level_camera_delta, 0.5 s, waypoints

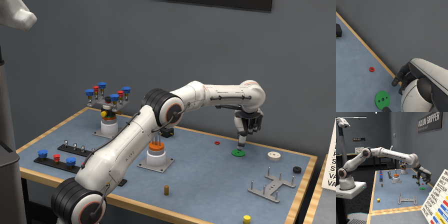R 297 867 1662, 0 100 0, 16 0 99, 39, tips 21 25 169, 22 109 170, 9 62 106, -14 57 94, -30 55 85. Camera 917, 1 41 91, 100 -1 0

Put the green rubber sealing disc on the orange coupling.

R498524498500500500492t501504492i501494490m500500500r500500500l501501500
